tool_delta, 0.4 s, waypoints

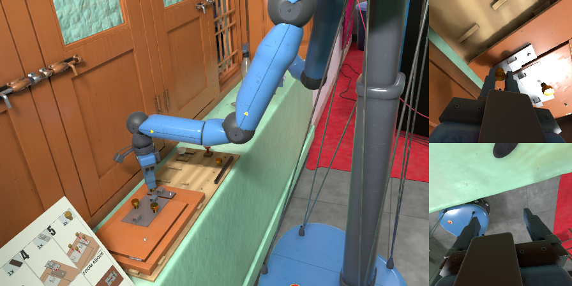R 234 658 1740, 0 100 0, 47 0 88, 94. L -283 715 1096, 0 100 0, 40 0 -92, 23. Base. Camera 791, -4 47 88, 100 9 0

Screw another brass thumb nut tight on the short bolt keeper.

R500500500 L501500501500500501515 B500500500
